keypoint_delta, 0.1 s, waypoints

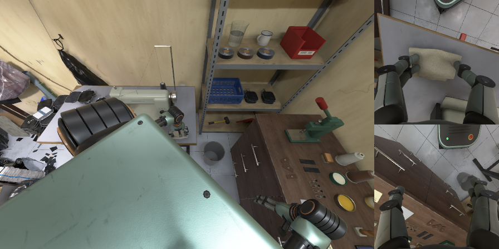R 377 674 -36, 0 100 0, -70 0 71, 126, tips 0 -75 146, 12 74 147, -12 74 147. L -56 774 408, 3 100 1, -97 3 -23, 67, tips 0 42 145, 12 -41 147, -12 -41 146. Camera 1623, 0 84 54, 100 0 0

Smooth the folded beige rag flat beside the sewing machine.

R500500499499501501499500501 L503509500495499500504499502t500500500i500500500m500499500
